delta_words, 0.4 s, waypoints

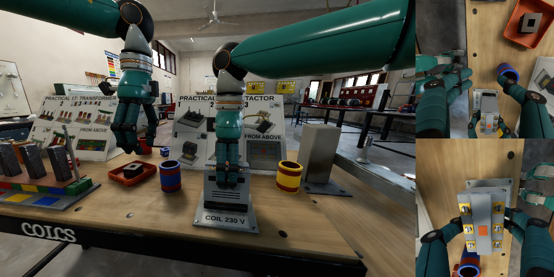R 44 170 296, 0 100 -4, -14 -4 -99, 51, tips 0 -36 146, 12 33 145, -12 32 146. L -147 96 306, -3 100 -7, 14 7 99, 44, tips 0 31 145, 12 -29 146, -12 -30 146. Base. Camera 250, 0 27 96, 100 0 0

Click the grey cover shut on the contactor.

R down 8 near 3 tipaway 3 close 15t500534490i500473492m500474492 L right 0 open 1t500500500i500500500m500500500 B500500500
